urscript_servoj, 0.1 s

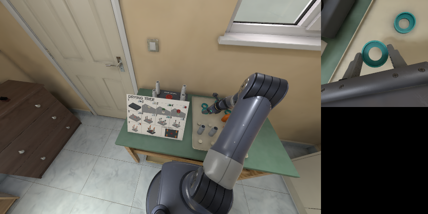R joints 22 55 80 41 41 -98, 598 -109 83, 34 33 -88, 71 -71 0, 57. Torso joints 508. Base. Head 10 51. Camera 17 165 769, 63 11 -77, 17 -99 0
servoj([0.3774, 0.9546, 1.3983, 0.7230, 0.7128, -1.7054])
rq_move(123)
set_torso([0.508])
set_base([0.000, 0.000, 0.0000])
set_head([0.1687, 0.8825])

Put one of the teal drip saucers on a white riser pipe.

servoj([0.3580, 0.8526, 1.3998, 0.6541, 0.7778, -1.5864])
rq_move(145)
